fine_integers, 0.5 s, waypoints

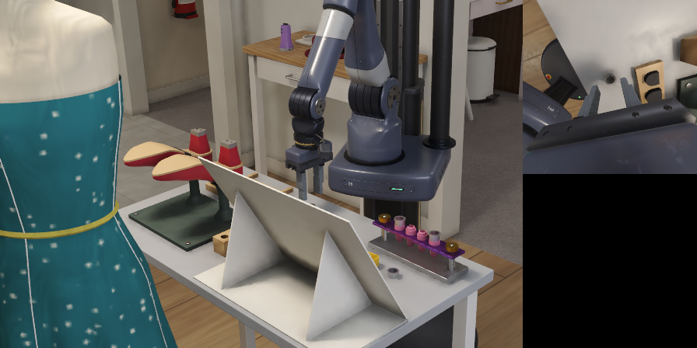R 351 -86 851, 0 0 -100, 87 -50 0, 40. Camera 2017 480 1663, -85 -35 -40, -36 93 -6
35089,-8550,85090,-27163,-15712,-2,4013

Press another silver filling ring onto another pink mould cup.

35300,-8390,82774,-27194,-15723,7,4013
